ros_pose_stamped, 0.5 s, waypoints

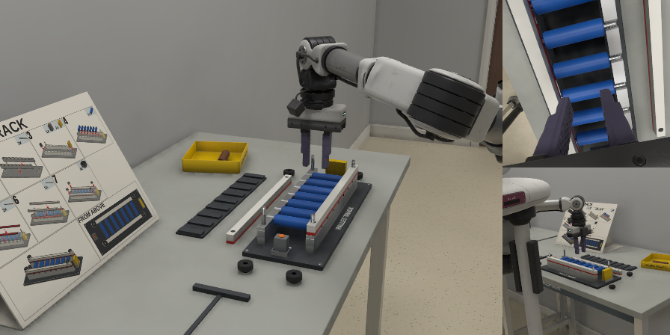R 628 -108 939, -1 0 -100, 91 -42 0, 30. Base. Camera 812 1077 1354, -4 -94 -34, -100 4 -1
pose: {position: {x: 0.6277, y: -0.1085, z: 0.9387}, orientation: {x: -0.842, y: -0.540, z: 0.003, w: 0.001}}
gripper: {position: 0.0301}
base: {forward: 0.0000, left: 0.0000, turn_left: 0.000}

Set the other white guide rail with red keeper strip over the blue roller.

pose: {position: {x: 0.7196, y: -0.1507, z: 0.9151}, orientation: {x: -0.842, y: -0.540, z: 0.002, w: 0.000}}
base: {forward: -0.0001, left: 0.0000, turn_left: 0.000}
